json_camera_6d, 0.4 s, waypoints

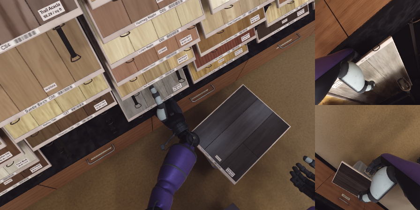R 749 304 1465, -63 -64 44, 12 48 87, 106, tips 26 16 217, 37 148 219, 7 148 220, -22 149 213, -49 153 191. L -37 -84 1462, -42 -84 -35, 33 22 -92, 55, tips 27 -41 218, 37 -123 219, 7 -124 219, -22 -121 213, -48 -142 191. Camera 1899, 0 -36 -93
{"right": {"position": [0.749, 0.304, 1.465], "rotation": [0.764, -0.603, 0.230, 0.116, 0.479, 0.870], "gripper": 0.106, "thumb": [0.026, 0.016, 0.217], "index": [0.037, 0.148, 0.219], "middle": [0.007, 0.148, 0.220], "ring": [-0.022, 0.149, 0.213], "little": [-0.049, 0.153, 0.191]}, "left": {"position": [-0.037, -0.084, 1.462], "rotation": [-0.847, 0.499, -0.183, 0.329, 0.221, -0.918], "gripper": 0.055, "thumb": [0.027, -0.041, 0.218], "index": [0.037, -0.123, 0.219], "middle": [0.007, -0.124, 0.219], "ring": [-0.022, -0.121, 0.213], "little": [-0.048, -0.142, 0.191]}}

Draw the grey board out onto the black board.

{"right": {"position": [0.748, 0.304, 1.465], "rotation": [0.766, -0.602, 0.225, 0.116, 0.473, 0.873], "gripper": 0.106, "thumb": [0.026, 0.015, 0.217], "index": [0.036, 0.148, 0.219], "middle": [0.007, 0.148, 0.220], "ring": [-0.022, 0.149, 0.213], "little": [-0.048, 0.153, 0.191]}, "left": {"position": [-0.037, -0.084, 1.462], "rotation": [-0.847, 0.498, -0.184, 0.330, 0.223, -0.917], "gripper": 0.043, "thumb": [0.027, -0.046, 0.218], "index": [0.037, -0.114, 0.219], "middle": [0.007, -0.115, 0.219], "ring": [-0.022, -0.113, 0.213], "little": [-0.048, -0.135, 0.191]}}
